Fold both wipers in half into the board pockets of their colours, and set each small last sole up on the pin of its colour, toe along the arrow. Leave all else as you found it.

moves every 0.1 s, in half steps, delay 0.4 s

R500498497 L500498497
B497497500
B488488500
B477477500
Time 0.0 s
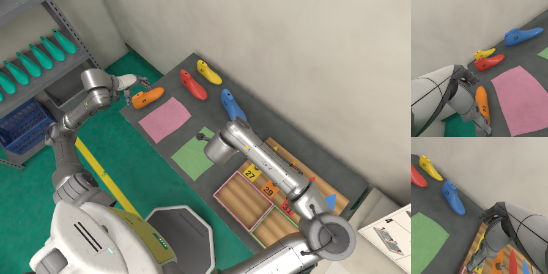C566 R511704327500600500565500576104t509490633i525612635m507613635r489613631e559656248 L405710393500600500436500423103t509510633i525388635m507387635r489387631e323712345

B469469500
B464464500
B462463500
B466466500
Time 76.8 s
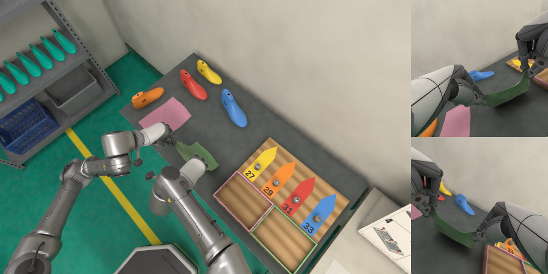C566 R474703307503596527570479568000t517545635i517558636m507549568r489546560e507632211 L449702331527596502430521431000t517458637i518445636m507452567r489453560e350715304

R511458478494500508500t503524490 L511456478494500505500t504470489e521452513
R511460476494500505500t503524491 L511458476494500505500t504470489e507442515
R509464477495500504500t503523491 L508462478497500505500t504470489e500440513
R508470481498500504500t503523491 L508470481498500504500t504470489e498450510
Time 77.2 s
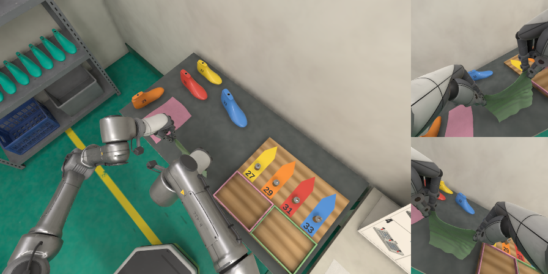C566 R477691306494598518571492570000t517545635i517559636m507549568r489546560e509629207 L452690331518598494429508430000t517458637i518445636m507452567r489453560e359702310

R506480485497500503500t503523491 L504478486497500503500t504470489e502468506
R504488489t503523491 L504486492t504470489
Rt503523491 L502492496t504470489
Rt503523491 Lt504470489
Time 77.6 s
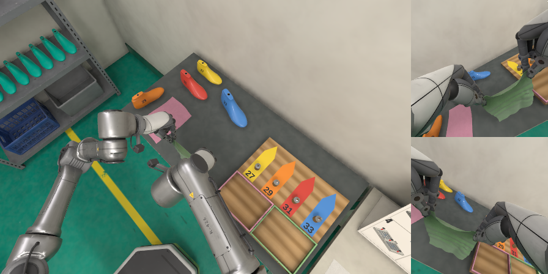C566 R479681301489598513571498570000t518545635i517558636m507549568r489546560e512626201 L454681326513599490429502430000t517458637i518445636m507452567r489453560e361688313

Rt503523491 Lt504470489
Rt503523491 Lt504470489
Rt503523491 Lt504470489
Rt503523491 Lt504470489
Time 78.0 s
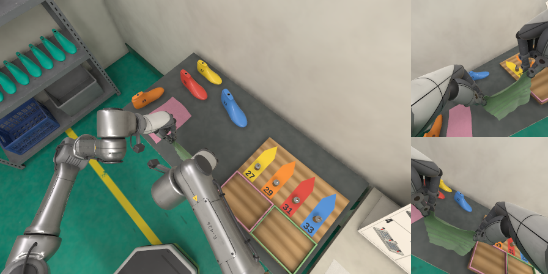C566 R480679300488599512571500570000t518545635i517558636m507549568r489546560e513626200 L455679325512599488429500430000t517458637i518445636m507452567r489453560e362686314

Rt503523491 Lt504470489
R500498497t503523491 Lt504470489
Rt503523491 Lt504470489
Rt503523491 Lt504470489
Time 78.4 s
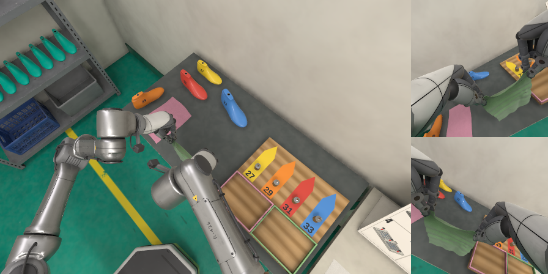C566 R480679300488599512571500570000t518545635i517558636m507549568r489546560e513626200 L455679325512599488429500430000t517458637i518445636m507452567r489453560e362686314

Rt503523491 Lt504470489
Rt503523491 Lt504470489
Rt503523491 Lt504470489
Rt503523491 Lt504470489
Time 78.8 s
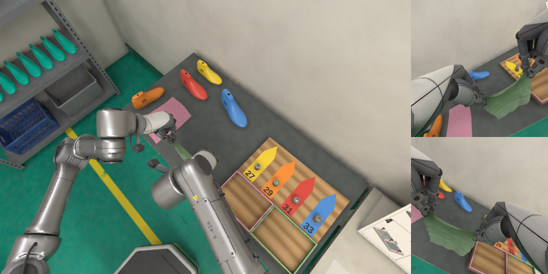C566 R480679300488599512571500570000t518545635i517558636m507549568r489546560e513626201 L455679325512599488429500430000t517458637i518445636m507452567r489453560e362686314

Rt503523491 Lt504470489
Rt503523491 Lt504470489
Rt503523491 Lt504470489
Rt503523491 Lt504470489
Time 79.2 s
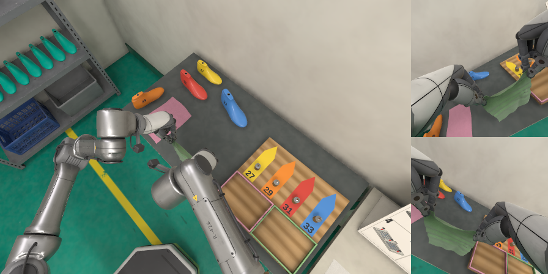C566 R480679300488599512571500570000t518545635i517558636m507549568r489546560e513626201 L455679325512599488429500430000t517458637i518445636m507452567r489453560e362686314

Rt503523491 Lt504470489
Rt503523491 Lt504470489
Rt503523491 Lt504470489
Rt503523491 Lt504470489
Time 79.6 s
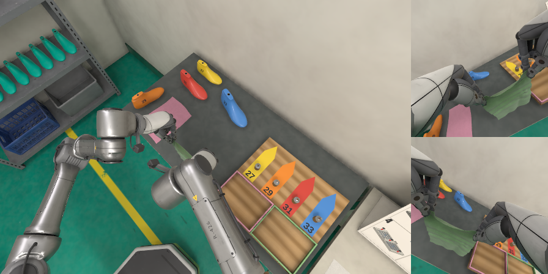C566 R480679300488599512571500570000t518545635i517558636m507549568r489546560e513626201 L455679325512599488429500430000t517458637i518445636m507452567r489453560e362686314

Rt503523491 Lt504470489
Rt503523491 Lt504470489
Rt503523491 Lt504470489
Rt503523491 Lt504470489
Rt503523491 Lt504470489
Rt503523491 Lt504470489
